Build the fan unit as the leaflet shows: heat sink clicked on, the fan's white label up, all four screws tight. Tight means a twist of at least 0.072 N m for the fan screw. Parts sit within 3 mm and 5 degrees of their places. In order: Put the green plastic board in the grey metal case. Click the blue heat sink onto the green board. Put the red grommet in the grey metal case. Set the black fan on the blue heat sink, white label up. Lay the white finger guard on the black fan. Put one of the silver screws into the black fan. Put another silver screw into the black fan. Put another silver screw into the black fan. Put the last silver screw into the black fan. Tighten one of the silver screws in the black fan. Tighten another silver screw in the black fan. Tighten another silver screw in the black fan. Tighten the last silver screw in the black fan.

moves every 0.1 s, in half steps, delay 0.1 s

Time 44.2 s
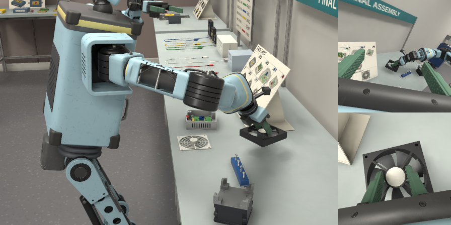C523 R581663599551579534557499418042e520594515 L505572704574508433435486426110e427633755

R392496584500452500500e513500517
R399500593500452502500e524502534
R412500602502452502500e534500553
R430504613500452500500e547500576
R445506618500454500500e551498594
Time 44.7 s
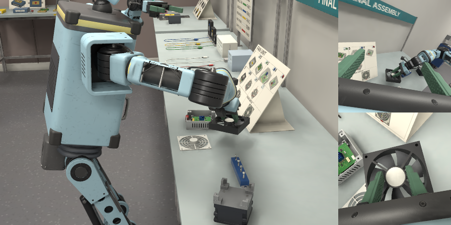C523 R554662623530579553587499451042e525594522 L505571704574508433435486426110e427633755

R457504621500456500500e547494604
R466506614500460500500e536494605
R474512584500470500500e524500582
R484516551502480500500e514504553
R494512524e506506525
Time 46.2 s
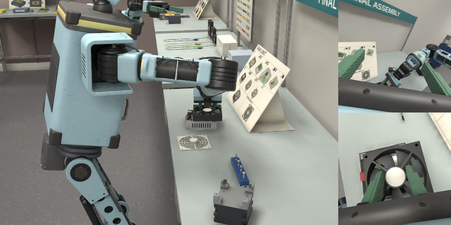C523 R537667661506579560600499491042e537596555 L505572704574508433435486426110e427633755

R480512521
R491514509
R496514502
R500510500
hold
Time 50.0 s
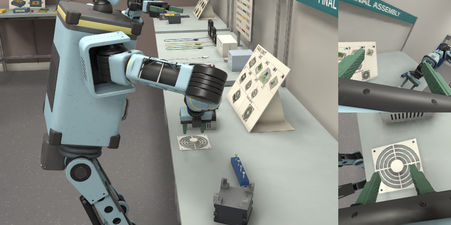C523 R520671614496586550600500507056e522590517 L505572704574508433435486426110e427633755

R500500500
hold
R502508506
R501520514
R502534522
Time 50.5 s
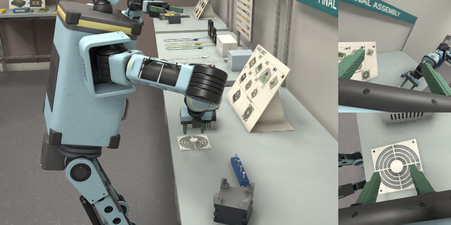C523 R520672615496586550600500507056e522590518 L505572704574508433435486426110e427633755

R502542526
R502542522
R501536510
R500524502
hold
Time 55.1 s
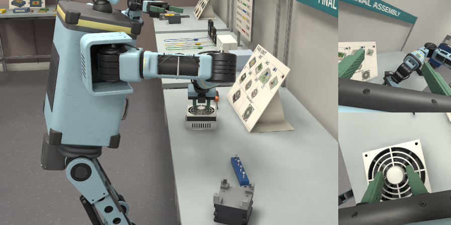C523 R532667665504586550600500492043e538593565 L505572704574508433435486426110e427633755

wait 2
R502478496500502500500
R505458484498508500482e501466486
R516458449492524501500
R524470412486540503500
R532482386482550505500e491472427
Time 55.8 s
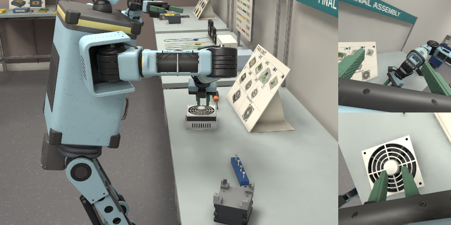C523 R534660657509588546598500479025e538588561 L505572705574508433435486426110e427633755

R533490378479552507500e487474425
R533496376481554511500e481480424
R531500376483556513500e475486424
R531504374483556513500e473492426
R529508374483556515500e471496428
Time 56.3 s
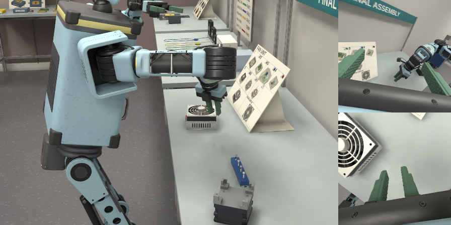C523 R543658624519595523576501435025e533582540 L505571704574508433435486426110e427633755

R527512378485556517500e467502429
R529512378487554517500e463504431
R527520378489554519500e461508435
R525524381491554519500e460512439
R524524389493552518500e462512447
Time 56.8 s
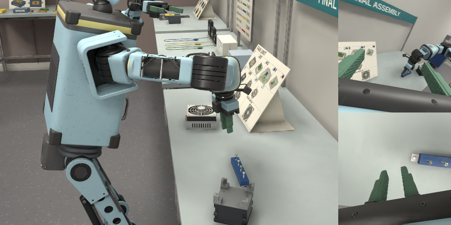C523 R550662591510599504533501406025e524583521 L505572704574508433435486426110e427633755

R519532403495546516500e467514458
R513536437497530510500
R506536470500514506500
R503524490
R502508498
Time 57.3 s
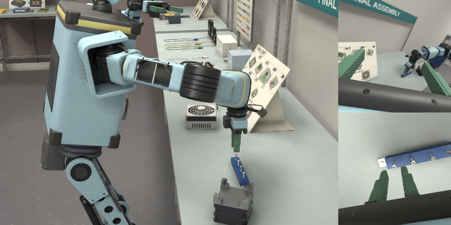C523 R554671573499600500505500400025e517587511 L505572704574508433435486426110e427633755

hold
hold
R502510502
R504522502498500498500
R502526502
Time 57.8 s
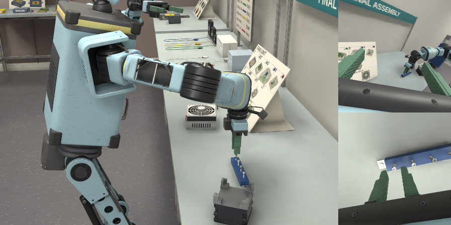C523 R554672573500600500505500400025e518587512 L505572704574508433435486426110e427633755

R502520500
R502512500
R500504500
hold
R500498500500500500474
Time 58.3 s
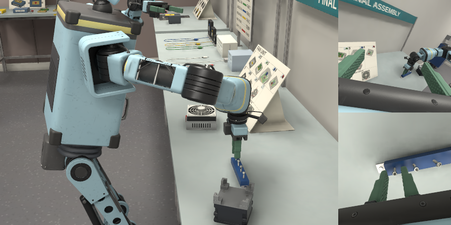C523 R555676573501600499505499400025e519589513 L505572704574508433435486426110e427633755

hold
hold
hold
hold
hold
R500482500
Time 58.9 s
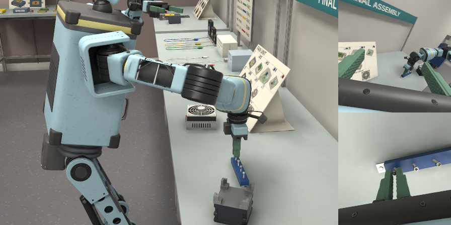C523 R555676573501600499505499400008e519589513 L505572704574508433435486426110e427633755

R500464500
R500456500
R498462500
R500478500
R500494500
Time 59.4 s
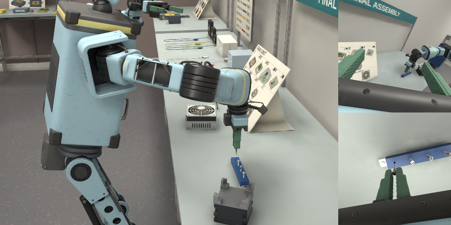C523 R555667573501600500505500400008e517586511 L505572704574508433435486426110e427633755

hold
hold
R492488522500476500500e509488511
R485474545500448500500e519482521
R479468569500422500500e528482534
R472468582500406500500e535484547
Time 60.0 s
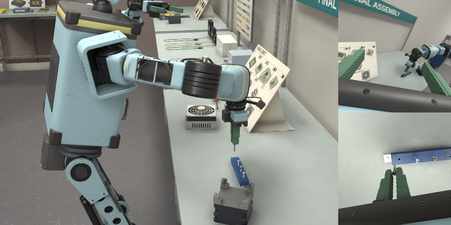C523 R553664578501600500523499403008e519584513 L505572704574508433435486426110e427633755

R469474590500400500500e538482557
R470482588502398502500e538486561
R472484588502396502500e537488567
R469484590500396500500e535490573
R471482590500398500500e531488574
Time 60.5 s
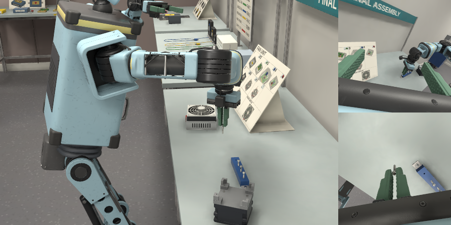C523 R545658601500600500592500461008e529580529 L505572704574508433435486426110e427633755

R470482588500398502500e528490578
R470488588500398502500e524494580
R472484588502396500500e518494582
R471486590502396500500e514494585
R469496590500396500500e512502589
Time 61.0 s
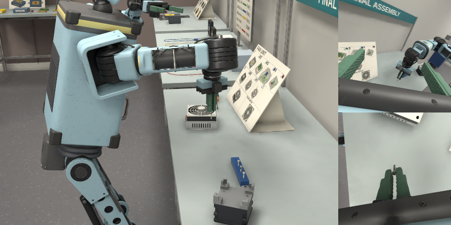C523 R537653626500600500584500554008e536578551 L505571704574508433435486426110e427633755

R469498590500398500500e508506589
R472498588500396500500e502508588
R472500588500396500500e496510586
R471498590502396500500e490510587
R469500590502398500500e486512587
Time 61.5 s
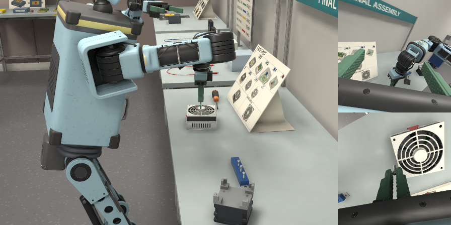C523 R529652650500600499503501600008e537579576 L505572704574508433435486426110e427633755

R470502588500398500500e482514585
R472504588500396500500e476516584
R472510582502402500500e472518578
R480526557502432500500
R490536529502464498500
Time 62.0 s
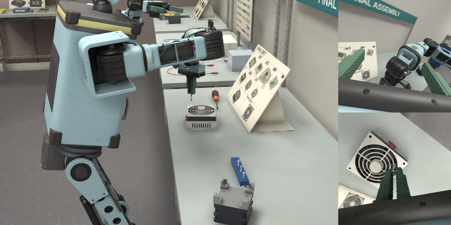C523 R521653674500600499420501561008e531583599 L505572704574508433435486426110e427633755

R499528510
R502508502500496500500
R500500500
hold
hold
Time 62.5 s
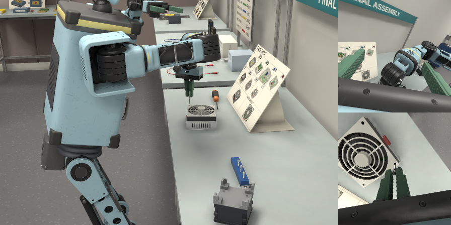C523 R520658678501600500411501546008e529587603 L505572704574508433435486426110e427633755

hold
R500508498
R500514498
R500514498
R502510500
hold
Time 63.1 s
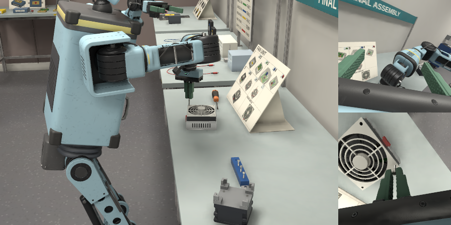C523 R519661677501600500412501547008e529588603 L505572704574508433435486426110e427633755

hold
hold
R500498500
R500490500
hold
R500494500
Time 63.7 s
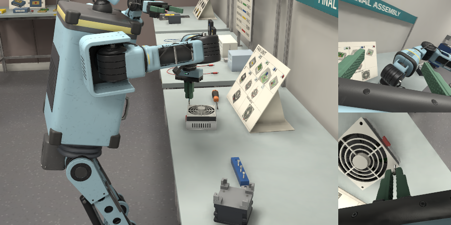C523 R520660678501600500412501547008e529588603 L505572704574508433435486426110e427633755

hold
hold
R500504500502500500500
R500510500
R500510500
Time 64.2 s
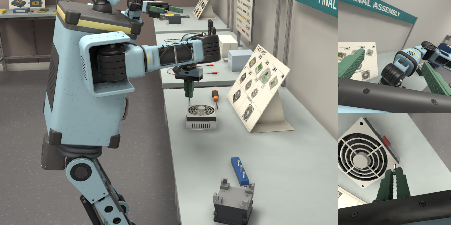C523 R519660678501600500412500547008e530587603 L505572704574508433435486426110e427633755

R500508500
hold
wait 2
R500496500
R500490500
R500490500
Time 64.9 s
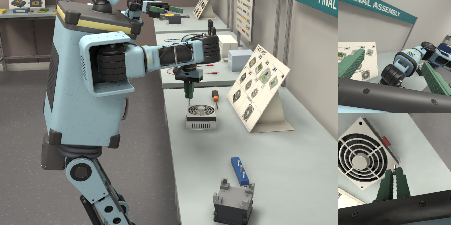C523 R519661677501600500412500547008e530588603 L505572704574508433435486426110e427633755

hold
hold
hold
R502504500
R502508500
R500510500
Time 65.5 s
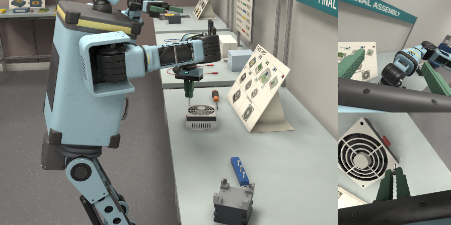C523 R520659677501600501412500547008e530587603 L505572704574508433435486426110e427633755

R500510500
hold
hold
hold
R500498500
R500490500
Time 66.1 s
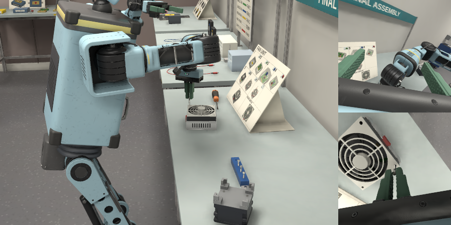C523 R520661677501600501412500547008e530588603 L505572704574508433435486426110e427633755

R500488500
hold
hold
hold
R500506502
R502510504
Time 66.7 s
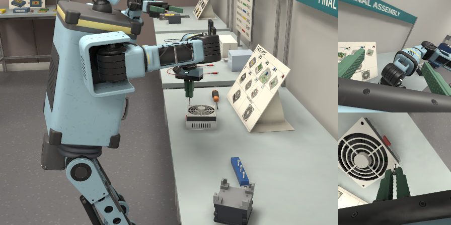C523 R520659677501600501412500547008e530587602 L505572704574508433435486426110e427633755

R502512504
R500508502
R500506500
hold
hold
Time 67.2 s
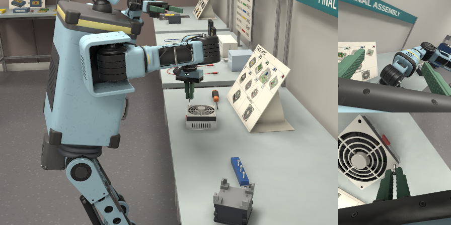C523 R520661678501600501411500547008e529589603 L505572704574508433435486426110e427633755

hold
R500504500
R498506500
R498506500
R500502500
hold
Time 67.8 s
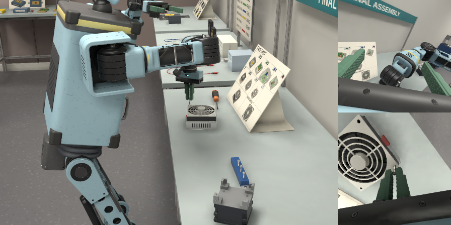C523 R520662678501600501412500547008e529589603 L505572704574508433435486426110e427633755

hold
R500506500500488500500
R500512500500476500500
R500516500500470500500
R500514498500468500500
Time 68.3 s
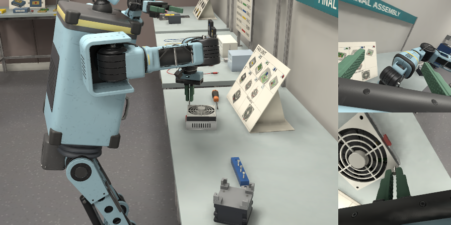C523 R520664678501600501407500536008e529590603 L505572704574508433435486426110e427633755

R500514498500470500500
R500516500500470500500
R500516500500470500500
R500512500500480500500
R500506500500530500500
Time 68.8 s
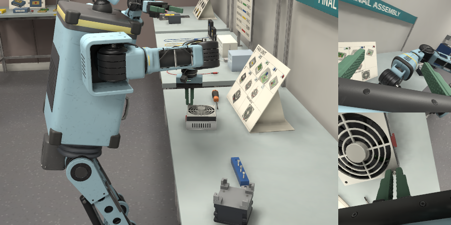C523 R520668678500600501400500509008e529593604 L505572704574508433435486426110e427633755

R500502500500582498500
R500502500500608500500
R500502500500612500500e500496502
R500502500500612500500
R500502500500612500500
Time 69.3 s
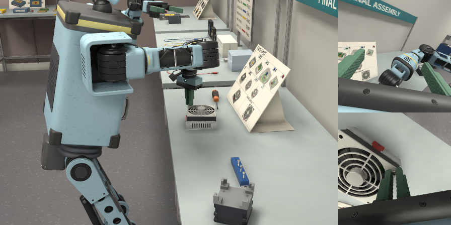C523 R520668678501600500437500578008e529593604 L505572704574508433435486426110e427633755

R500502500500612500500
R500502500500612500500
R500502500500612500500
R500502500500612500500
R500502500502612500500e500496500
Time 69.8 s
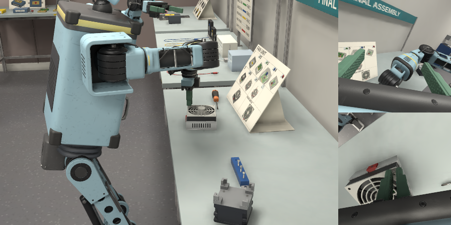C523 R520668678501600500535500594008e529593604 L505572704574508433435486426110e427633755

R500502500502614500500
R500502500500614500500
R500502500500612500500
R500502500500610500500
R500502500500610500500
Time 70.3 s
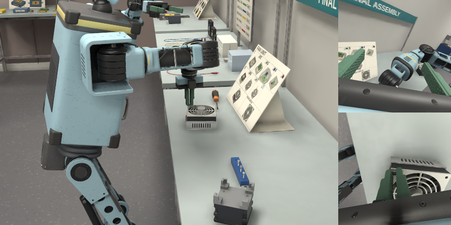C523 R520668678501600500599499515008e529593604 L505572704574508433435486426110e427633755

R500502500500612500500
R500502500500612500500
R500500500500612500500e500494502
R500500500500612500500
R500500500500612500500
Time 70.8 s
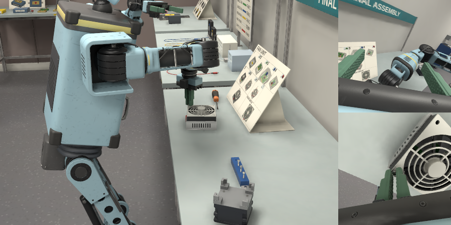C523 R520669678501600500563500422008e529593604 L505572704574508433435486426110e427633755

R500500500500612500500
R500500500500612500500
R500500500500610500500
R500500500500610500500
R500500500500612500500
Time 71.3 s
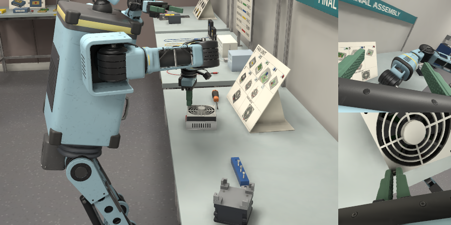C523 R520669678501600500465500406008e529593604 L505572704574508433435486426110e427633755

R500500500500612500500
R500500500500604500500e500492502
R500500500500566500500
hold
R500500500500504500500
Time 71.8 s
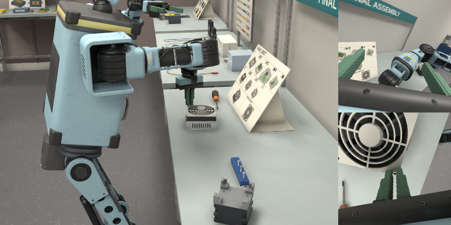C523 R520669678500600500408500461008e529592604 L505572704574508433435486426110e427633755

hold
hold
R500500500500500500510
R500500500500500500506
hold
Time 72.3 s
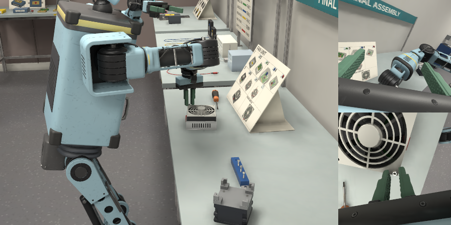C523 R520669678500600500408500462016e529592604 L505572704574508433435486426110e427633755

hold
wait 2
R503480492500498500500
R506460478500494500512
R518460443500482500500
R529474410500472500500
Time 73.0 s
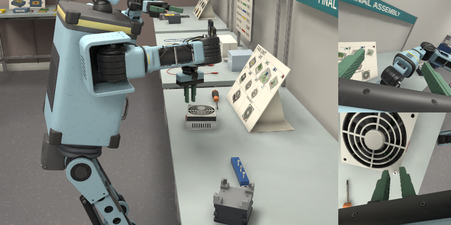C523 R521663675501600500409501458025e530589602 L505572705574508433435486426110e427633755

R536486388500468500500
R535494382500464500500
R534496384500464500500
R534496384498464502500
R535498382498464502500e498488388
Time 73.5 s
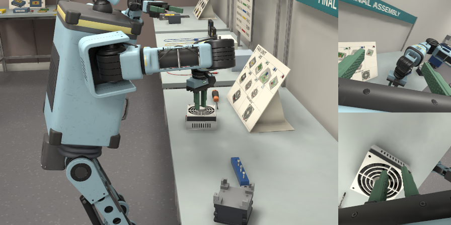C523 R530660644501600501427501432026e538584573 L505572704574508433435486426110e427633755

R537500382498464500500e490486387
R536500384500464500500
R534502384500464500500
R534504384498464500500
R536508384498464500500e459500401
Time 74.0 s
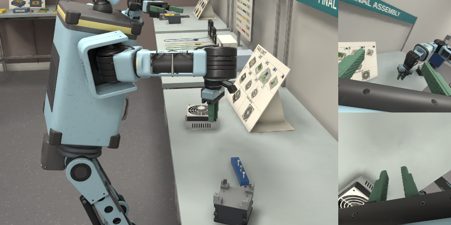C523 R540660613501600501454501411026e534582542 L505572704574508433435486426110e427633755

R536510386498466500500e455500406
R534512386500466500500e448504412
R534514384500464500500
R536514386498464500500
R534522390498466500500
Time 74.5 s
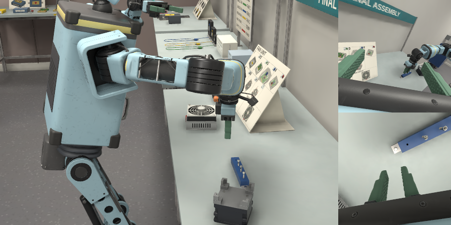C523 R550663581501600500485501401026e521583516 L505571704574508433435486426110e427633755

R531524402500468500500
R521530435500480500500
R510536471498490500500
R505524492
R500508498
